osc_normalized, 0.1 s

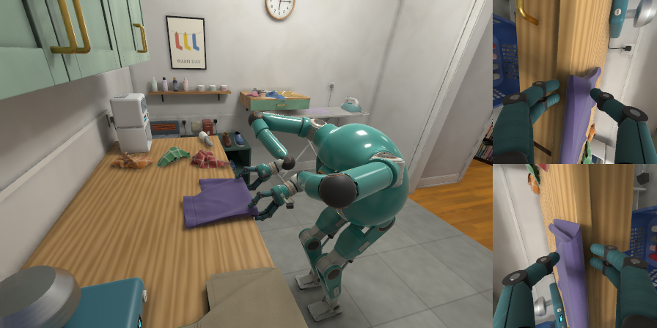R 532 -94 893, 91 -13 -41, -40 6 -91, 46, tips 0 -32 146, 12 31 147, -12 31 147. L 532 128 896, 90 13 -41, 40 6 91, 46, tips 0 32 146, 12 -31 147, -12 -31 147. Base. Camera 753 778 1433, -24 -86 -44, -97 25 3

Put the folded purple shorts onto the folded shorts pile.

[0.000, 0.000, 0.000, 0.000, 0.000, 0.000, 0.42, 0.000, 0.009, 0.000, 0.000, -0.008, 0.000, 0.000, -0.008, 0.000, 0.000, 0.000, 0.000, 0.000, 0.000, 0.000, 0.41, 0.000, -0.009, 0.000, 0.000, 0.008, 0.000, 0.000, 0.008, 0.000, 0.000, 0.000, 0.000]
